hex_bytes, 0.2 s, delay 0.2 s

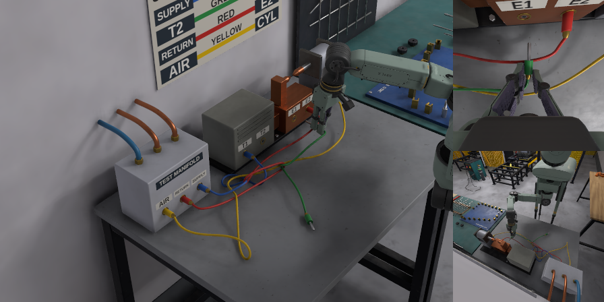R 237 1179 1689, -13 98 14, 72 0 70, 15. Base. Camera 2048, -2 60 80, 100 4 0

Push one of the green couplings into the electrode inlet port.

8167FE803800800800FF3800800800
